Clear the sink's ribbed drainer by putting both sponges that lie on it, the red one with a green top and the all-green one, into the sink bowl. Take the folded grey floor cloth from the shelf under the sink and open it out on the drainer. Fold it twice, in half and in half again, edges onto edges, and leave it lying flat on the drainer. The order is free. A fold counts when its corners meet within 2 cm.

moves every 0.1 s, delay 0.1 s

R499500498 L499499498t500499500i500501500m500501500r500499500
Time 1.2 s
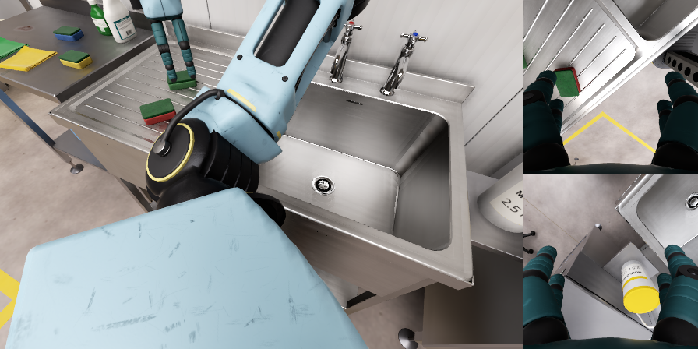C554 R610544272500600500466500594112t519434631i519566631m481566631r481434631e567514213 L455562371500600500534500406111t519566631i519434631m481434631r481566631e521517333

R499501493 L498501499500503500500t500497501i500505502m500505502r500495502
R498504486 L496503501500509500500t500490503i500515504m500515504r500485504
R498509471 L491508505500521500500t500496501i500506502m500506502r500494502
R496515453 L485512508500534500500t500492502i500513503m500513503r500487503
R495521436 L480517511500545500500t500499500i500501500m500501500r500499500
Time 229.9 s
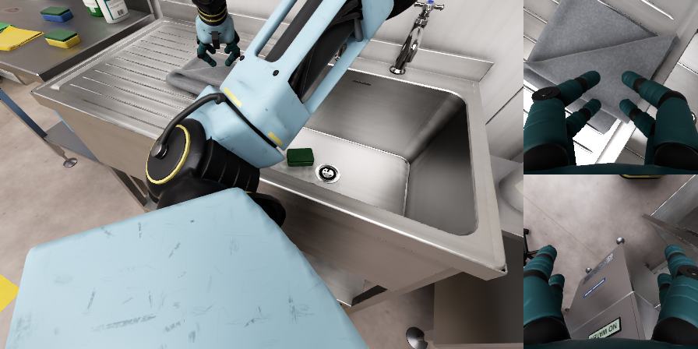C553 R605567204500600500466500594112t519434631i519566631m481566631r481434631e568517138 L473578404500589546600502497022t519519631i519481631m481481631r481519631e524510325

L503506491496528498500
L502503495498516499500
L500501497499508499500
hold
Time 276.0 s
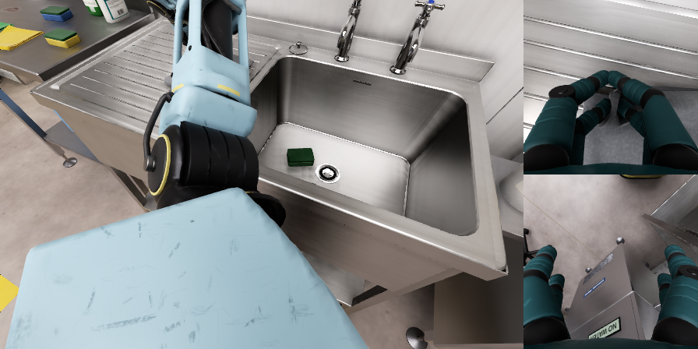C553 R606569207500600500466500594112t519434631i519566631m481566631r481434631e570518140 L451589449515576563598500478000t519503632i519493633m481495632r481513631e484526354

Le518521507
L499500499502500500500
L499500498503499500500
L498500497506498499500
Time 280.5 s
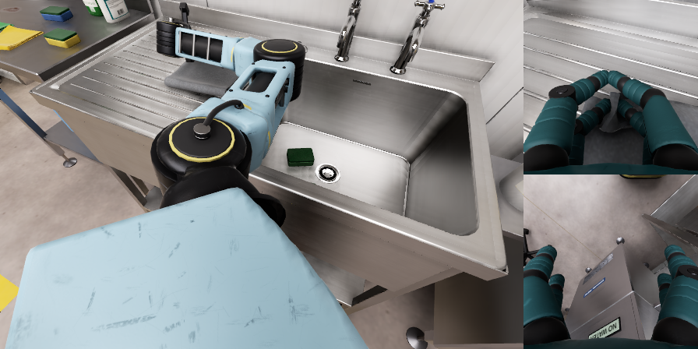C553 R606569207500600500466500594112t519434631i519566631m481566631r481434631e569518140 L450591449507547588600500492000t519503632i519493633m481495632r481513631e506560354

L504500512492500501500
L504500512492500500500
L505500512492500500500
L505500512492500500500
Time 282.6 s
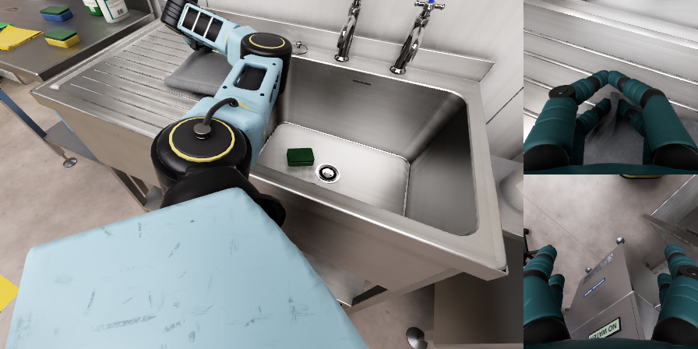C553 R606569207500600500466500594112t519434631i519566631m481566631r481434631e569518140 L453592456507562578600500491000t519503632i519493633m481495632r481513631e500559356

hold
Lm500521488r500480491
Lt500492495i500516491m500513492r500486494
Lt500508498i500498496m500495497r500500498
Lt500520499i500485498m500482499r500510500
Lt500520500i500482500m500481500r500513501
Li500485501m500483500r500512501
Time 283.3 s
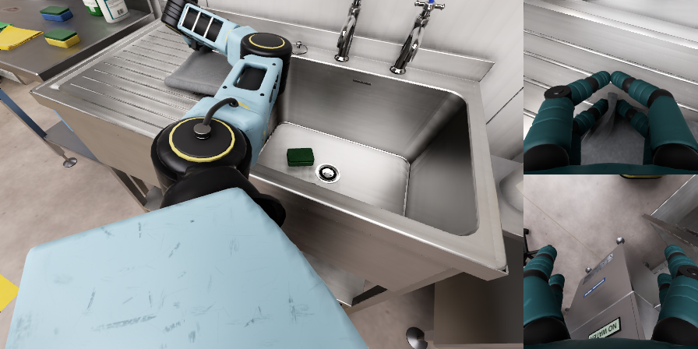C553 R606569207500600500466500594112t519434631i519566631m481566631r481434631e569518140 L453592456507562578600500491013t519516631i519486630m481485631r481517630e500559356

Lm500492500r500506501
Lm500498500
Lt500502500i500498500m500499500r500502500
L499494499r500501500
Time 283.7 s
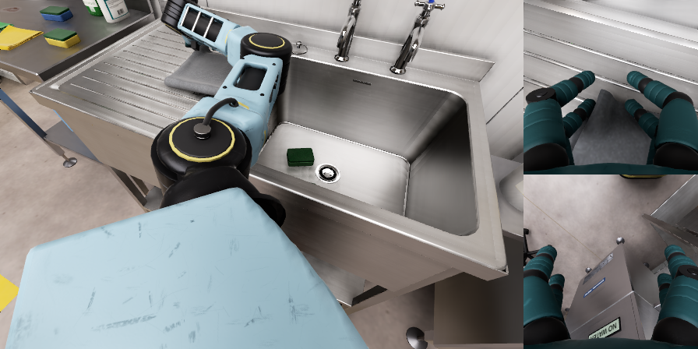C553 R606569207500600500466500594112t519434631i519566631m481566631r481434631e569518140 L453592456507562578600500491034t519525631i519475631m481474631r481526631e500559356

L499488499
L498477496
L497467492500498499500
L496465484494490496500
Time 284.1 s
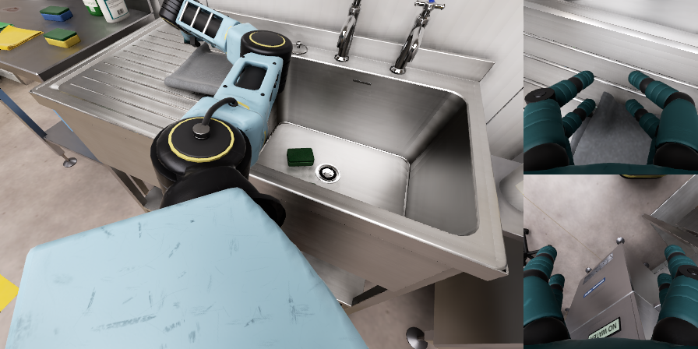C554 R606568204500600500466500594112t519434631i519566631m481566631r481434631e569517137 L453586452507562578600500491036t519526631i519474631m481474631r481526631e501556353

L494468475487481492500
L492474467480473488500
L490477460477468486500
L489482454475466486500
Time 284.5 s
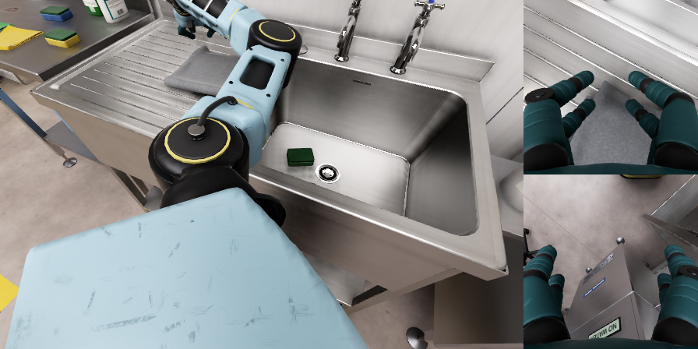C553 R606569207500600500466500594112t519434631i519566631m481566631r481434631e569518140 L450578447497574567598490515036t519526631i519474631m481474631r481526631e504553356

L490486451475466486500
L492492447475466486500
L493497444475466486500t500503500i500497500m500497500r500503500
L494503441474466486500
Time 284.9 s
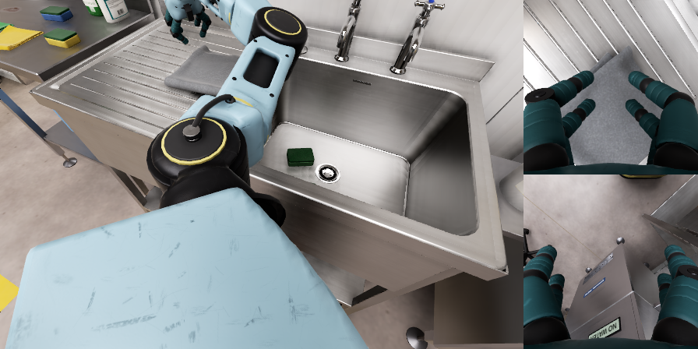C553 R606569207500600500466500594112t519434631i519566631m481566631r481434631e569518140 L448575431489590543584485552037t519527631i519474631m481473631r481527631e504549355

L496508438474466486500t500502500m500498500
L497511438474467486500e500490499
L497512440476468486500e502481497
L498511450480474488500e501478497
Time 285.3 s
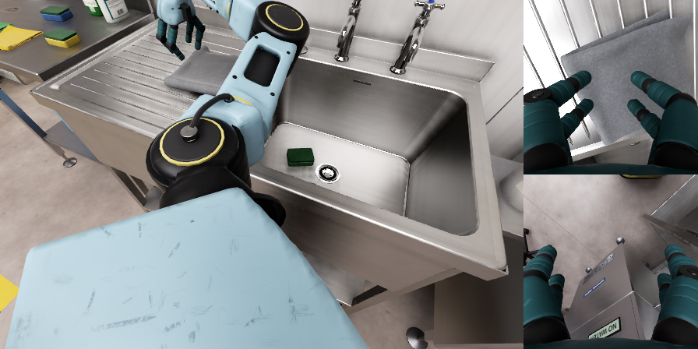C553 R606569207500600500466500594112t519434631i519566631m481566631r481434631e569518140 L447578411493599515558492581041t519529631i519471631m481471631r481529631e505546355

L499508462484481491500e501478496
L499505476490489495500e499484498
hold
hold
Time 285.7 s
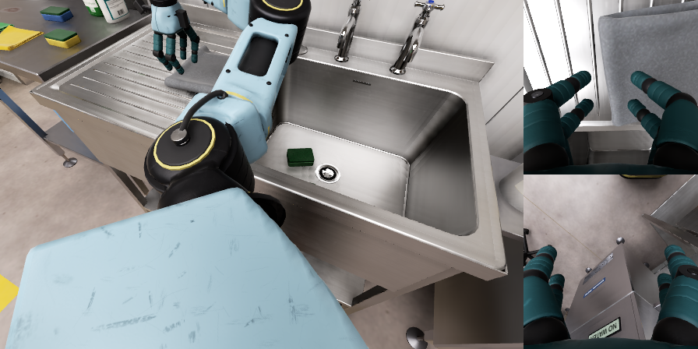C553 R606569207500600500466500594112t519434631i519566631m481566631r481434631e569518140 L446581402499600501543499590041t519529631i519471631m481471631r481529631e505541354

hold
hold
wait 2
L501505500500498500500
L502511501500497500500
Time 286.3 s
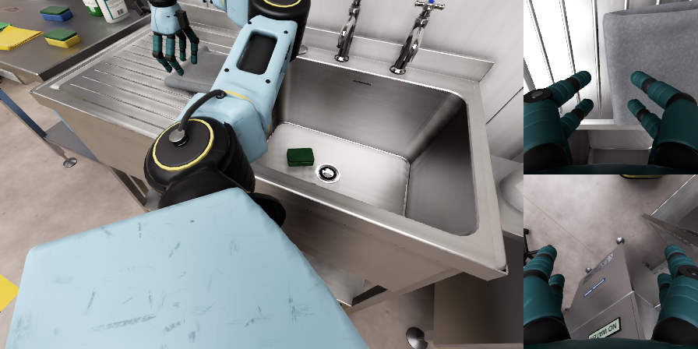C553 R606569207500600500466500594112t519434631i519566631m481566631r481434631e569518140 L446581401500600500542500591041t519529631i519471631m481471631r481529631e505540354

L504520503499495500500
L505525504499494500500
L505525504500494499500
L504521503500495500500
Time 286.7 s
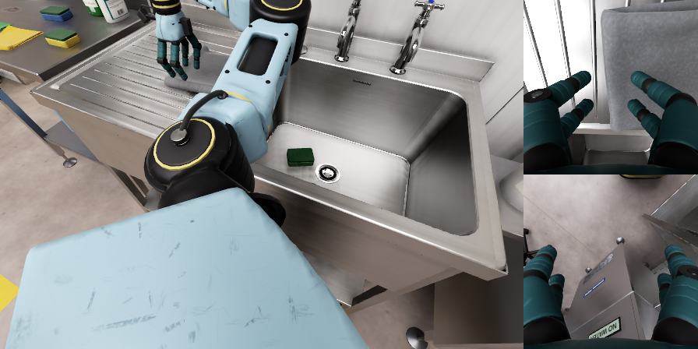C553 R606569207500600500466500594112t519434631i519566631m481566631r481434631e569518140 L448587403500600499538501593041t519529631i519471631m481471631r481529631e506543354

L502513501
L501507500500498500500
hold
hold
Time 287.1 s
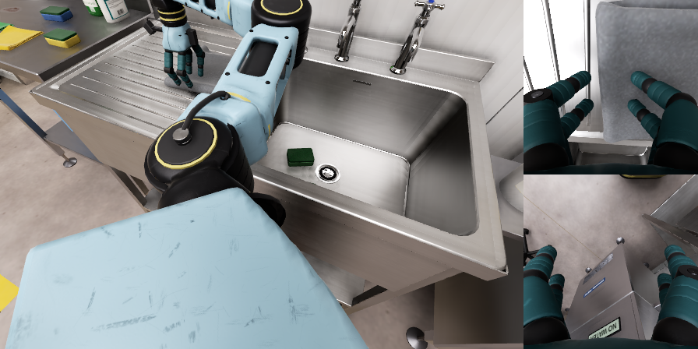C553 R606569207500600500466500594112t519434631i519566631m481566631r481434631e569518140 L449592403500600499534501594041t519529631i519471631m481471631r481529631e506544354

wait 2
L499500499
L499502499
L499504499
L499506499
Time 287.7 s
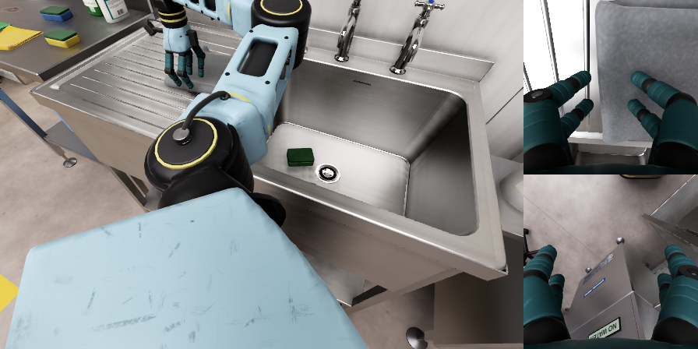C553 R606569207500600500466500594112t519434631i519566631m481566631r481434631e569518140 L449592404500600499534501594041t519529631i519471631m481471631r481529631e506544354

L499507499
L499507499
L500506499
L500506499501500500500
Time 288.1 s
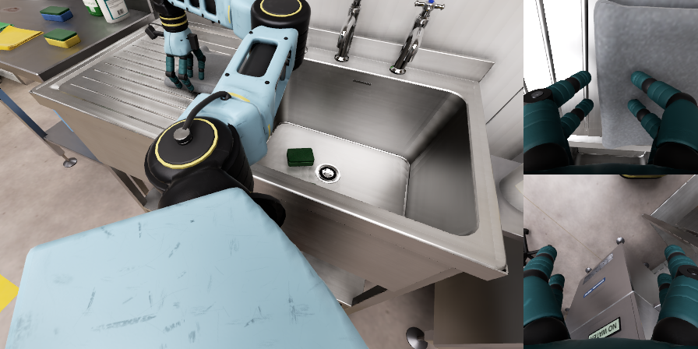C553 R606569207500600500466500594112t519434631i519566631m481566631r481434631e569518140 L448595404500600499534501594041t519529631i519471631m481471631r481529631e506545354

L500506499
L499507499
L499507499
L499508499
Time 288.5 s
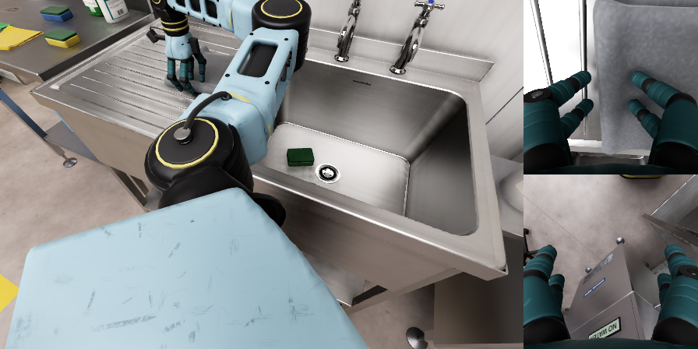C553 R606567204500600500466500594112t519434631i519566631m481566631r481434631e568517138 L449595402500600500534500594041t519529631i519471631m481471631r481529631e507543352

L499499499
hold
hold
hold
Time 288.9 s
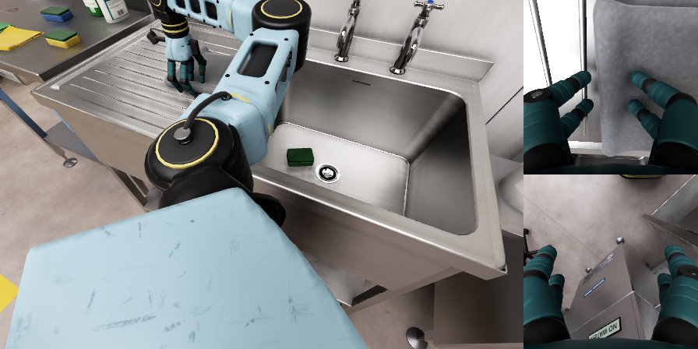C553 R605567205500600500466500594112t519434631i519566631m481566631r481434631e568517138 L449595402500600501534499594041t518529631i519471631m481471631r481529631e507543352

hold
hold
L500499500t500495500i500505500m500505500r500495500
L501499501
L501499502t500495500i500505500m500505500
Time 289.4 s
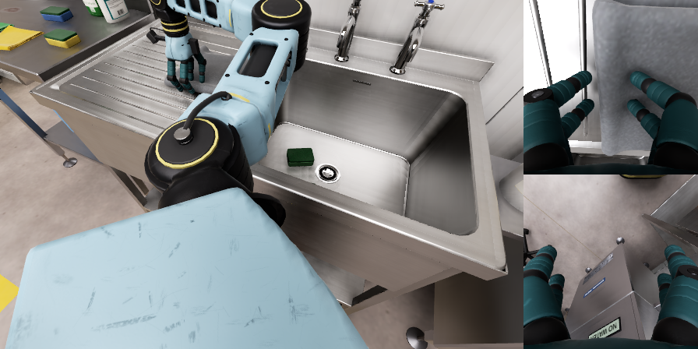C553 R605567205500600500466500594112t519434631i519566631m481566631r481434631e568517138 L449595402500600500534500594035t518526631i519474631m481474631r481526631e507543352

L501499502t500495500i500505500m500505500r500495500
L500500503t500495500i500505500m500505500r500495500
L500500503t500495500i500505500m500505500r500495500
L500500502t500494500i500505500m500505500r500495500
